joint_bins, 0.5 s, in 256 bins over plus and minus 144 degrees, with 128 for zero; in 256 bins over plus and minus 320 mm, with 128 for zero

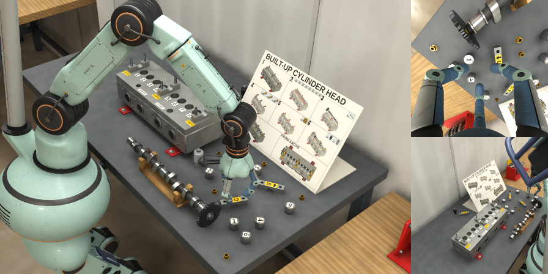R joints 57 29 102 10 45 -87, 262 -418 931, 0 0 -100, 92 40 0, 46, tips 0 -31 147, 27 16 147, -27 16 147. Torso joints 265. Base. Camera -476 -1208 1988, 49 61 -62, 79 -62 1

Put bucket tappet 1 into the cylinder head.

130 133 127 129 124 127 82 128 128 128 128 128 128 128 128 128 128 128 128 128
